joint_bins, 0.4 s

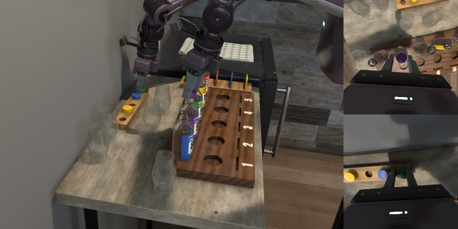R joints 93 17 -122 58 -57 12 136, 651 -173 896, 17 0 -99, 0 -100 0, 29. L joints 112 32 -109 119 -70 -1 159, 446 77 1028, 23 -8 -97, -29 -96 0, 38. Torso joints 780. Base. Camera 351 894 1414, 15 -86 -49, -98 -19 4

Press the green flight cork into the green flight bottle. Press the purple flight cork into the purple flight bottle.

128 128 128 128 128 128 128 0 140 129 132 131 123 141 131 87 128 128 128 128
